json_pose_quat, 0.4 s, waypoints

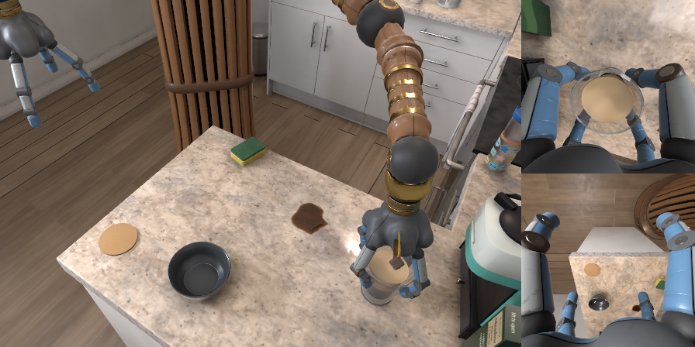R 474 -418 309, 0 0 -100, 0 100 0, 195, tips 0 -110 179, 109 0 179, 0 109 179, -109 0 179. L 963 265 91, 20 1 -98, 25 -97 4, 83, tips 0 52 179, 53 0 179, 0 -51 179, -52 0 179. Camera 1288 -86 800, -67 15 -72, 21 98 1
{"right": {"position": [0.474, -0.418, 0.309], "rotation": [0.001, 0.000, -1.000, 0.000], "gripper": 0.195, "thumb": [0.000, -0.110, 0.179], "index": [0.109, 0.000, 0.179], "middle": [0.000, 0.109, 0.179], "ring": [-0.109, 0.000, 0.179]}, "left": {"position": [0.963, 0.265, 0.091], "rotation": [0.009, 0.986, 0.129, 0.102], "gripper": 0.083, "thumb": [0.000, 0.052, 0.179], "index": [0.053, 0.000, 0.179], "middle": [0.000, -0.051, 0.179], "ring": [-0.052, 0.000, 0.179]}}

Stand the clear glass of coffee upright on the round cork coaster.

{"right": {"rotation": [0.000, 0.000, -1.000, 0.000]}, "left": {"position": [0.959, 0.257, 0.170], "rotation": [0.009, 0.986, 0.130, 0.103], "gripper": 0.069, "thumb": [0.000, 0.036, 0.174], "index": [0.028, 0.000, 0.171], "middle": [-0.001, -0.028, 0.171], "ring": [-0.028, 0.000, 0.171]}}
